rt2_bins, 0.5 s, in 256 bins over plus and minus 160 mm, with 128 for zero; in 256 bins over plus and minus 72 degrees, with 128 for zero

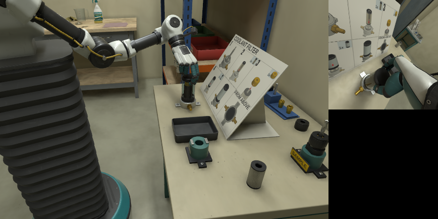R 560 -227 126, 0 1 -100, 9 -100 -1, 49, tips 21 14 125, 22 79 125, 5 77 125, -10 41 56, -22 41 51. Base. Camera 110 -951 491, 36 78 -52, 90 -43 -2

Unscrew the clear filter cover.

0 129 128 128 128 128 221 163 126 127 128 128 128 128 128 128 128 128 129 127 128 128 128 128 128 128
